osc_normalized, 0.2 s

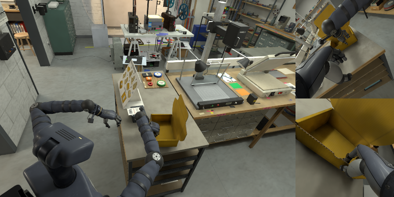R 658 31 907, 0 0 -100, 76 -65 0, 0, tips 17 39 124, 21 50 126, 8 50 124, -12 49 121, -27 48 108. L 444 211 1020, 13 -11 -98, -75 64 -17, 44, tips 15 -17 124, 21 -76 125, 4 -76 125, -13 -76 121, -28 -79 110. Base. Camera 3 -386 1860, 62 47 -63, 65 -76 8

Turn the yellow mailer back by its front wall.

[0.000, 0.000, 0.000, 0.000, 0.000, 0.000, 1.00, -0.015, -0.157, 0.106, 0.020, 0.184, 0.079, -0.003, 0.080, 0.035, -0.003, 0.050, 0.017, -0.002, 0.011, 0.006, 0.000, 0.000, 0.000, 0.000, 0.000, 0.000, 0.10, 0.000, 0.000, 0.000, 0.000, 0.000, 0.000, 0.000, 0.000, 0.000, 0.000, 0.000, 0.000, 0.000, 0.000, 0.000, 0.000, 0.000, 0.000]
